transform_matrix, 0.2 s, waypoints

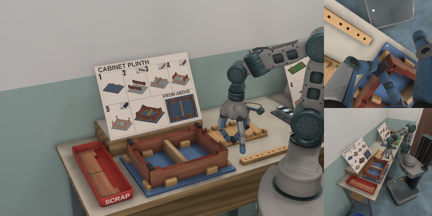R 304 -186 111, 1 1 -100, 85 52 2, 10, tips 0 -14 156, 98 0 155, 0 15 156, -99 0 155. Base. Camera 140 1167 885, 28 -85 -44, -95 -31 -1
matrix: -0.523 0.852 0.015 0.304 0.853 0.522 0.012 -0.186 0.003 0.019 -1.000 0.111; gripper: 0.010; thumb: 0.000 -0.014 0.156; index: 0.098 0.000 0.155; middle: 0.000 0.015 0.156; ring: -0.099 0.000 0.155
base: 0.000 0.000 0.000

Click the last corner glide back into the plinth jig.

matrix: -0.636 0.771 0.025 0.324 0.772 0.636 0.016 -0.170 -0.003 0.030 -1.000 0.110; gripper: 0.000; thumb: 0.000 0.003 0.146; middle: 0.000 -0.011 0.139; ring: -0.098 0.000 0.156
